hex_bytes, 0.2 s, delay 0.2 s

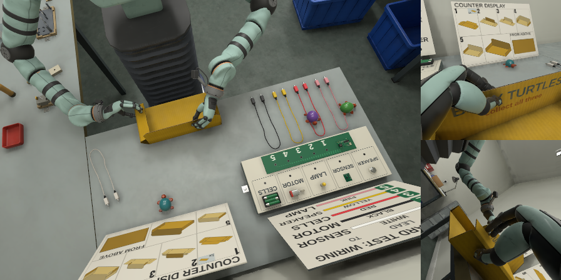R -320 808 395, 78 62 -5, 62 -77 17, 33, tips 13 16 104, 18 62 105, 4 62 105. L -100 778 335, -66 70 -26, -27 11 96, 0, tips 16 -37 103, 18 -44 105, 7 -44 104. Base. Camera 853, -5 94 33, 100 6 0

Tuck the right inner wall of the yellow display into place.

81483282B7E77FE80697D800800800800800800800800800800800800800800800FFF800800800800800800800800800800800800
